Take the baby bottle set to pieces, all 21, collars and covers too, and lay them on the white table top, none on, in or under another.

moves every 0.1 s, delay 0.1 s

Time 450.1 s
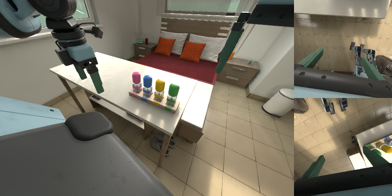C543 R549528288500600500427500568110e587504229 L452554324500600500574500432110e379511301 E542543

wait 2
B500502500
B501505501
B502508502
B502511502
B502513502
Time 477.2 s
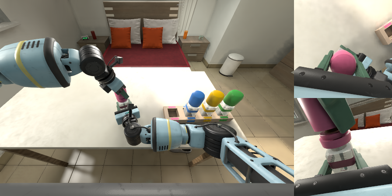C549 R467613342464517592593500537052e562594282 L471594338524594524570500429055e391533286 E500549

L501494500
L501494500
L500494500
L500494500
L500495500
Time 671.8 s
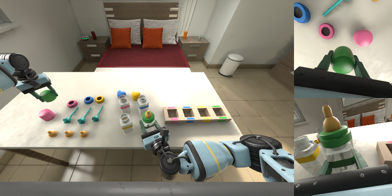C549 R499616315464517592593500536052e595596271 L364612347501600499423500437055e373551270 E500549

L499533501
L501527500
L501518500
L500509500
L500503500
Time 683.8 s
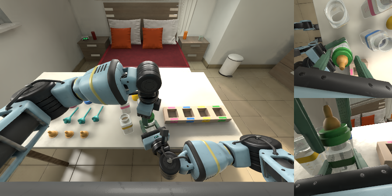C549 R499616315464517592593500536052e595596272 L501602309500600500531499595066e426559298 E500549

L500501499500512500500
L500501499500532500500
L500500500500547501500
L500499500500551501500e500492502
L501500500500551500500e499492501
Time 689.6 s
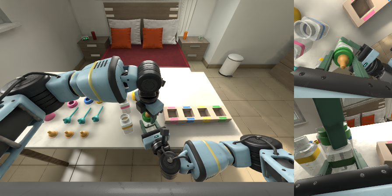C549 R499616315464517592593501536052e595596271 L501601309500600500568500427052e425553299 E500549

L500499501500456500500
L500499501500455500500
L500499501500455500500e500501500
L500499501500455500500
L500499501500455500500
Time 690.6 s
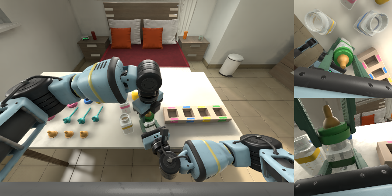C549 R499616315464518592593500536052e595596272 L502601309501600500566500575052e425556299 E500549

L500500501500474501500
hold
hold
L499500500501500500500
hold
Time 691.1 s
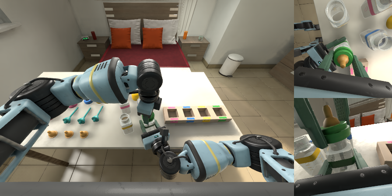C549 R499616315464517592593500536052e595596272 L502600309500600500532500595052e426558299 E500549

hold
hold
L499498501
L499496501
L500494500
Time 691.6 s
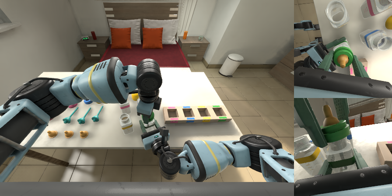C549 R499616315464517592593500536052e595596272 L501600309500600500532500595052e426557299 E500549

L500494500
L500494499
L500494499
L500494500
L500495500
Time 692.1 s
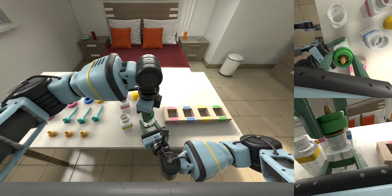C549 R499616315464517592593500536052e595596271 L501596309500600501532499595052e426556299 E500549

L500495500
L500494500
L500494500
L500495500
L500497500
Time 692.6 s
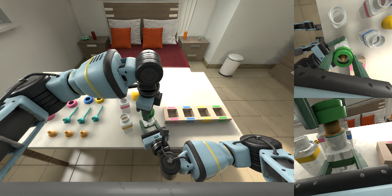C549 R499616315464517592593500536052e595596271 L501594309500600500532500595052e426554299 E500549

hold
hold
L500486500e499479501
L498474501e497467502
L488477510e488467500
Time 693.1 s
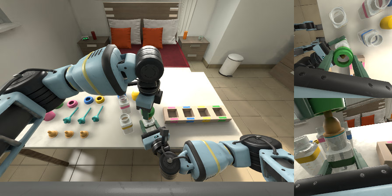C549 R499616315464517592593500536052e595597272 L501589309500600501532499595052e426551300 E500549

L477489519e480480497
L469495527e475491495
L465502529e474500494
L464505530
L464504531
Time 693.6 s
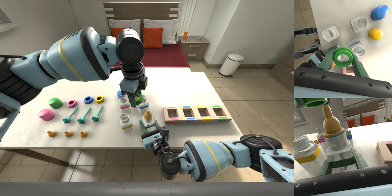C549 R499616315464517592593500536052e595596271 L487585321500600500532500595052e416542298 E500549

L464505530
L464505530
L464504530
L464503530
L465504530e491498496
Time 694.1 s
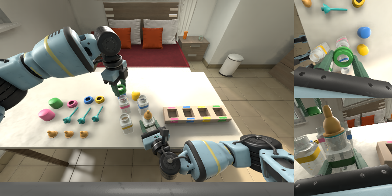C549 R499616315464517592593500536052e595596271 L468587338500600500532500595052e405543295 E500549

L465506530e493498497
L467511529e496502498
L469519528500500500500e499508500
L473527525e501511501
L478536521
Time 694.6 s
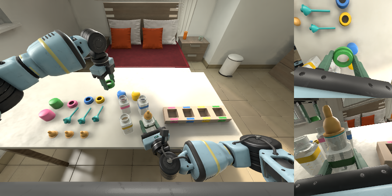C549 R499616315464517592593500536052e595596271 L450594354500600500532500595052e402545293 E500549

L482539517
L485541513
L491537508
L496533504
L499531501
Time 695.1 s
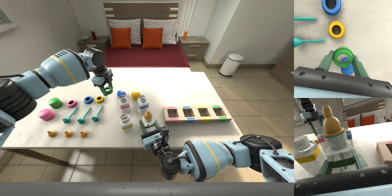C549 R499615315464517592593500536052e595596271 L442614361500600500532500595052e405554293 E500549

L500529500
L500523500
L500517500
L500509500
hold
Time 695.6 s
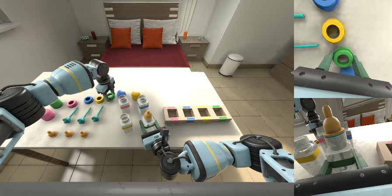C549 R499615315464517592593500536052e595596271 L442627361500600500532500595052e407561293 E500549

hold
hold
L500501500
L500502500
L500503500
L500503500
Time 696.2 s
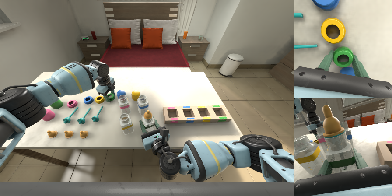C549 R499615315464517592593500536052e595596271 L442628361500600500532500595052e407562293 E500549

L501503500
L501503500
L500500500
hold
hold
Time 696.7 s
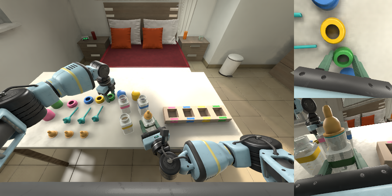C549 R499615315464517592593500536052e595596271 L442628361500600500532500595052e407562293 E500549

hold
hold
hold
L501500500500500500515
L501500500500500500514
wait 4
L500480500
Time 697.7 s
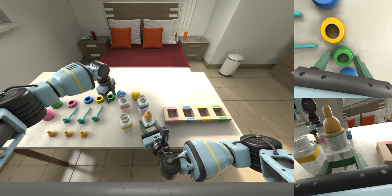C549 R499615315464517592593500536052e595596271 L442628361500600500532500595066e407562293 E500549

L500460500500500500503
L502451498500500500503
L506455494500501500492
L511457490e495479501
L516459486499500500487e496479501
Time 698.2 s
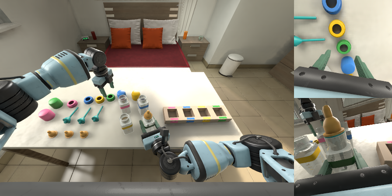C549 R499615315464517592593500536052e595596271 L443610360500600501533499595065e404554293 E500549

L521462482
L524466478
L528471476500500500500
L531481473
L534488470
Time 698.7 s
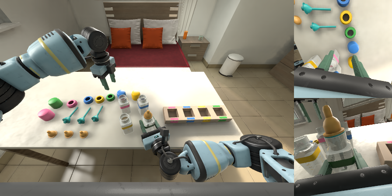C549 R499615314464517592593500536052e595596271 L455590349500600500532500595052e403545293 E500549

L535493469500500500497
L536496470500500500507e511497504
L536497470e514496505
L536497469
L535498469499500500500
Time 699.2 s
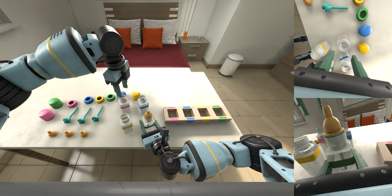C549 R499616315464517592593500536052e595596272 L474587333500600501532499595049e408545295 E500549

L536496469
L537496468499500500497
L537496469
L535498471e526496506
L527508477
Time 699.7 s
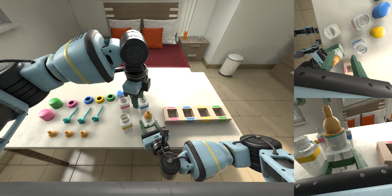C549 R499616315464517592593500536052e595596272 L493585316499600500532500595046e420545299 E500549

L517519485
L508524493
L502524498
L500520500
L500514500
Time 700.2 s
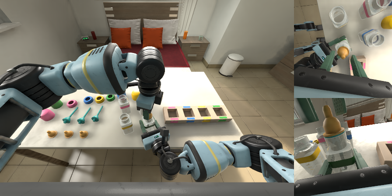C549 R499615314464517592593500536052e595596271 L502593308499600500532501595046e426548300 E500549

L500508500
hold
hold
L500500500500500500476
hold
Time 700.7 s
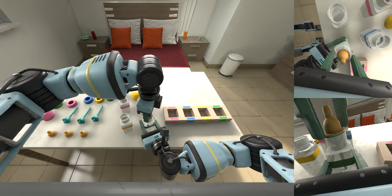C549 R499615314464517592593500536052e595596271 L502597308500600500532500595046e426551299 E500549

hold
hold
hold
hold
L500500500500500500515
L500499500501500500508
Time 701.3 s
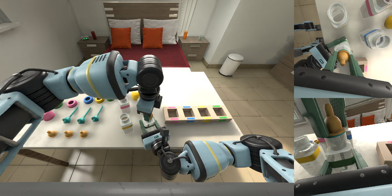C549 R499615314464517592593500536052e595596271 L502597308500600500532501595034e426551299 E500549

hold
L500498500
hold
hold
L500500500499500500481
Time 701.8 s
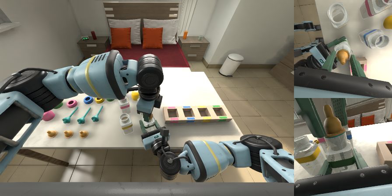C549 R499615314464517592593500536052e595596271 L502596308500600501532500595042e426550299 E500549

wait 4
L500500500500500500496
hold
hold
L500498500
L500496500
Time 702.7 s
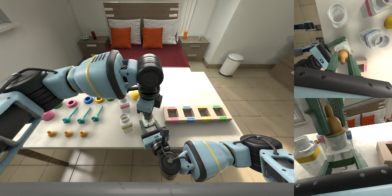C549 R499615314464517592593500536052e595596271 L502596308499600500532501595027e426550299 E500549

L500495500
L500495500
L500494500
L500494500
L500494500
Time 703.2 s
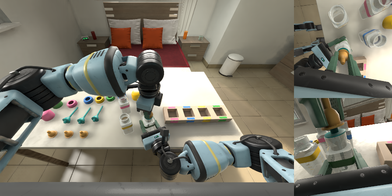C549 R499615314464517592593500536052e595596271 L502593308500600500532500595027e426549300 E500549

L500495500
L500495500
L500494500
L500495500
hold
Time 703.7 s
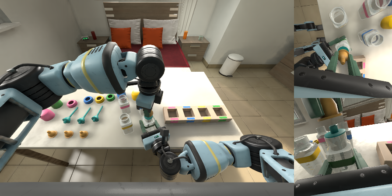C549 R499615314464517592593500536052e595596271 L502590309500600500532500595027e426547300 E500549

hold
hold
L480499498
L460498497e460498492
L451497497500500499500
L452497496
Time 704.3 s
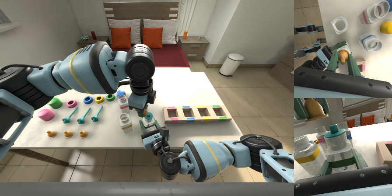C549 R499615315464517592593501536052e595596271 L493590308500600500532500595027e417547298 E500549

L453500495
L454502495
L453503494
L453503493
L453504493e459499471
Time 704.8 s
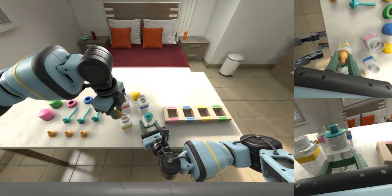C549 R499615315464517592593500536052e595596271 L468590306501600500533500595027e393549288 E500549

L454508493e462499468
L459517493
L464527494
L472537494
L479540496
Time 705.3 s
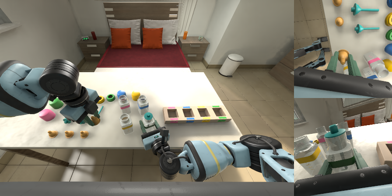C549 R499616315464517592593500536052e595597272 L444598302500600500533500595027e374552272 E500549

L487539497
L493536498
L498533499
L499530500e501509499
L500524501
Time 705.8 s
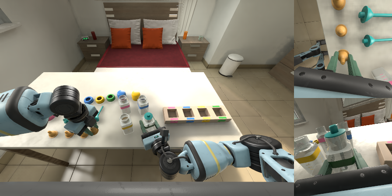C549 R499616315464517592593500536052e595596272 L438619301500600499533500595027e370560265 E500549

L500517501
L500508500
hold
hold
L500500500
L500501500
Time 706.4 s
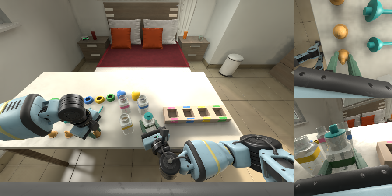C549 R499616315464517592593500536052e595596271 L438626301500600500533500595027e370562265 E500549

L500503500
L500504500
L500504500
L500503500
L500503500
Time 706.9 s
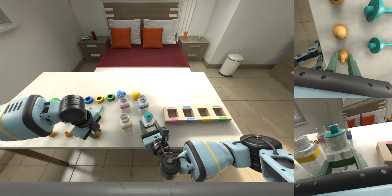C549 R499616315464517592593500536052e595596271 L438627301500600500533500595027e370562265 E500549

L500500500
hold
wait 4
L500500500500500500517
hold
hold
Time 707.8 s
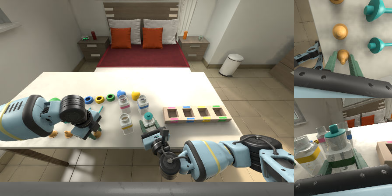C549 R499616315464517592593500536052e595596271 L438627301500600500533500595041e370562265 E500549

hold
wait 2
L500479500
L501458500500500500503
L505450500500500497500
L510453500498500494491
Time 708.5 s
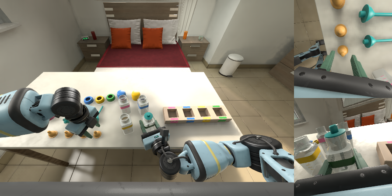C549 R499616315464517592593500536052e595596272 L438616301501600500533500595047e370559265 E500549

L518455502496500490500e501484506
L525458503495500486488
L530462504494500484500
L534468504494500484500
L542478505495500485500
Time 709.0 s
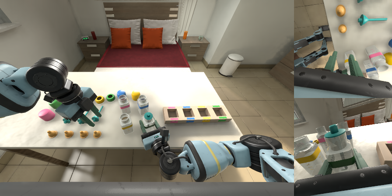C549 R499616315464517592593500536052e595596272 L450593302523597492532500595034e371552268 E500549

L548488506496500487500
L550494506496500488500e524507524
L551496506497500489497e526507523
L551497506497500489500e528509522
L551498507497500489500
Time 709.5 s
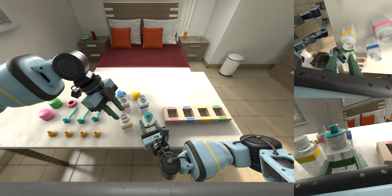C549 R499616315464517592593500536052e595597272 L477588305544588485533500594031e382555280 E500549

L551499507496499489500
L549498506497499489500
L539503505498500491500
L527510503498500494500
L513515502499500497500
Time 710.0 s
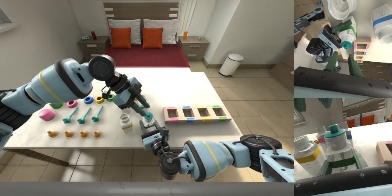C549 R499616315464517592593500536052e595596271 L501588308560578480532500595031e398562289 E500549

L504516501
L500510500
hold
hold
hold
L500503500
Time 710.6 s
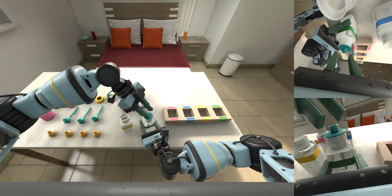C549 R499616315464517592593500536052e595596271 L503593308561577479532500595031e400566289 E500549

L500506501
L501507501
L501506501
L501504500
L500502500
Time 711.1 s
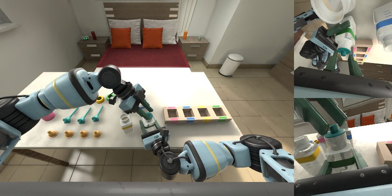C549 R499616315464517592593500536052e595596271 L503596308561577479532500595031e401567289 E500549

hold
L500500500500500500477
hold
hold
L500500500
hold
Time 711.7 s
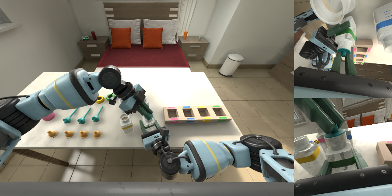C549 R499616315464517592593500536052e595596271 L503596308561577479532500595013e401567289 E500549

L500500500500500500495
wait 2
L500499500
L500497500
L500495500
L500495500
L500495500e499494501
L500495500
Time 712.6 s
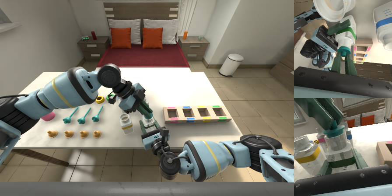C549 R499616315464517592593500536052e595596271 L503594308561577479532500595013e401567289 E500549

L500495500
L500495500
L500495500
hold
hold
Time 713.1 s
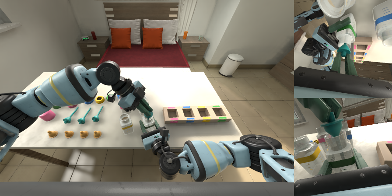C549 R499616315464517592593500536052e595596272 L503592308561577479532500595013e401565289 E500549

hold
L500487500
L500473499
L500467500
L500468500
L499468500
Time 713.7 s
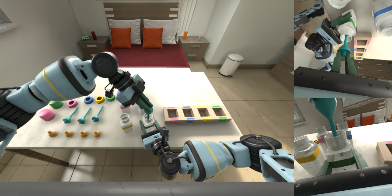C549 R499616315464517592593500536052e595596272 L503583308561577480532500595013e401560291 E500549

L500469500
L500469500
L500471500
L500482499
L500494500
